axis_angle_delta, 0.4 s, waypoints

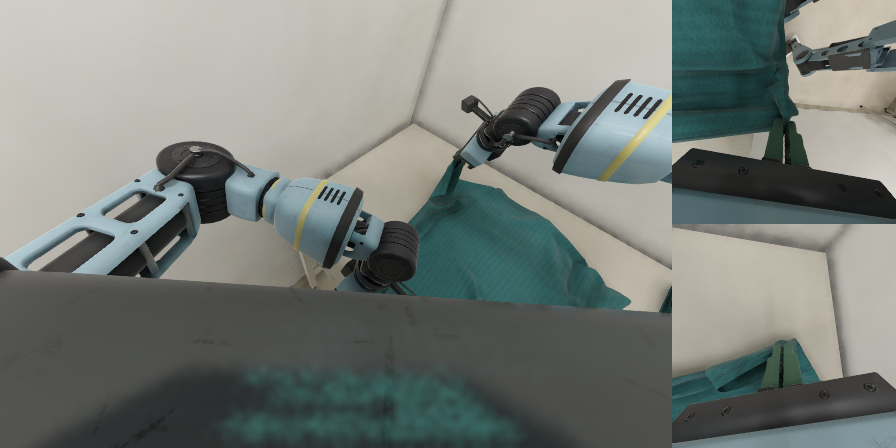R 639 -295 962, 53 3 -85, 70 -58 42, 2. L 265 -9 866, -14 31 -94, -68 66 32, 5. Base. Camera 142 5 1372, 53 4 -85, 7 -100 0

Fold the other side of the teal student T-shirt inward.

right position: -2.9 -2.9 1.6; rotation: -0.81 0.33 -0.49 7.6; gripper: 0.0
left position: -1.4 -1.4 0.4; rotation: 0.98 0.18 0.00 1.1; gripper: 0.7
base: 0.0 0.0 0.0
